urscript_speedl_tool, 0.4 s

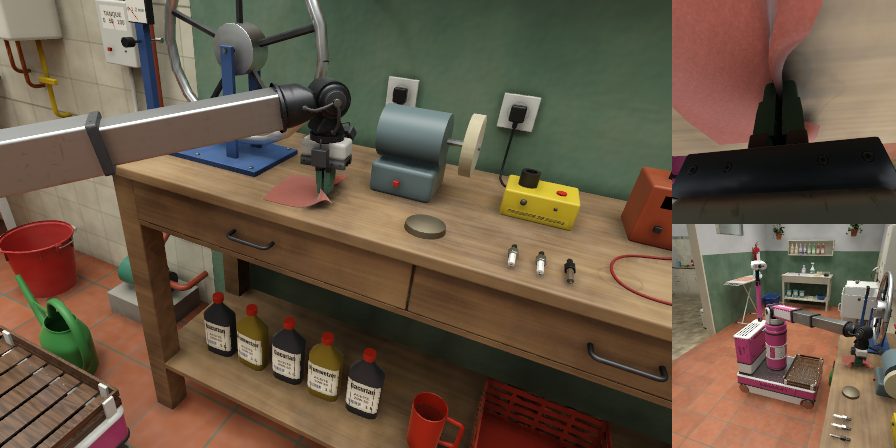R 2 356 825, 3 100 -2, 95 -3 -32, 3. Camera 379, 3 48 88, 100 -7 0

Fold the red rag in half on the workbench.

speedl(in_tool([0.002, -0.066, -0.061, -0.55, -0.01, 0.04]), a=5)
rq_move(255)
